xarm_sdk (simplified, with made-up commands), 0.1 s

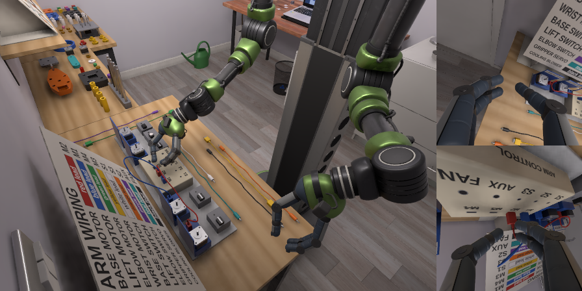R 540 -110 894, 70 47 -53, -51 85 7, 20, tips 0 -19 145, 12 18 147, -12 18 146. L 464 338 1017, 59 -2 -81, 25 -94 21, 19, tips 0 18 145, 12 -18 146, -12 -17 146. Base. Camera 722 448 1502, -43 -58 -70, -81 58 2
right.set_servo_cartesian([540.4, -109.8, 893.9, 172.0, 57.5, -155.7])
right.set_gripper_position(132)
right.move_thumb(0.0, -18.5, 145.2)
right.move_index(11.5, 18.0, 146.5)
right.move_middle(-11.5, 18.1, 146.5)
left.set_servo_cartesian([464.3, 338.3, 1016.7, 165.6, -33.7, 23.1])
left.set_gripper_position(128)
left.move_thumb(0.0, 18.5, 145.4)
left.move_index(11.5, -18.0, 146.5)
left.move_middle(-11.5, -17.1, 146.3)
base.move(0.0, 0.0, 0.0)

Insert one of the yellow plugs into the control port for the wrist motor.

right.set_servo_cartesian([531.7, -129.7, 925.7, 163.0, 59.0, -167.9])
right.set_gripper_position(134)
right.move_thumb(0.0, -18.8, 145.2)
right.move_index(11.5, 17.8, 146.5)
right.move_middle(-11.5, 17.7, 146.6)
left.set_servo_cartesian([464.2, 338.4, 1016.6, 165.6, -33.7, 23.1])
left.set_gripper_position(127)
left.move_thumb(0.0, 19.1, 146.1)
left.move_index(11.5, -18.3, 146.6)
left.move_middle(-11.5, -17.0, 146.4)
base.move(0.0, 0.1, 0.0)
